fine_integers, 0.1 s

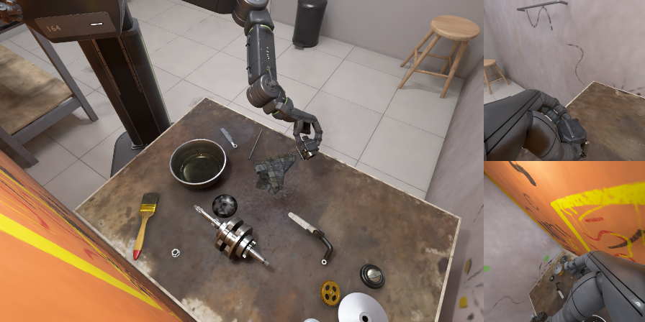R 470 97 618, -5 95 -31, 92 -8 -39, 81, tips 13 -10 103, 18 89 104, 3 89 105, -11 90 102, -24 88 86. L 502 602 170, 63 13 -76, 22 -98 1, 28, tips 13 -16 104, 20 -59 105, 4 -54 105, -8 -36 47, -18 -35 42. Camera 945 339 753, -58 9 -81, 17 98 -2
47046,9727,61840,-16138,-11033,-7378,8060,1254,-1028,10332,1775,8899,10427,330,8947,10526,-1055,8990,10218,-2364,8785,8576,50211,60239,17024,-28716,-3214,-10495,2831,1269,-1564,10402,1959,-5947,10504,436,-5364,10485,-814,-3565,4655,-1840,-3504,4244

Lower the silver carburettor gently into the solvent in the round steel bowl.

47050,9694,61866,-16134,-11027,-7395,8060,1253,-1026,10332,1776,8898,10428,330,8947,10526,-1056,8989,10218,-2364,8784,8576,49278,55870,17162,-29301,-538,-11684,1379,1501,-3800,9811,1801,-4623,10114,434,-4407,10087,-828,-3494,4722,-1814,-3506,4243
